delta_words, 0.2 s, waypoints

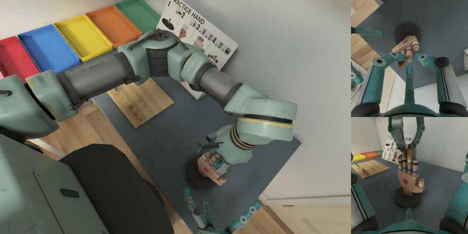R 180 527 33, 16 0 99, 85 50 -14, 142, tips 0 -109 127, 96 55 129, -96 55 129. L 181 469 129, 0 100 0, -66 0 75, 26, tips 0 21 146, 18 -10 146, -19 -10 146. Base. Camera 690, 10 88 46, 99 -11 0

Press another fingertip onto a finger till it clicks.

R right 0 tipaway 0t500500500i500500500m500500500 L left 1 up 30 away 1 open 1t500500500i500500500m500500500 B500500500
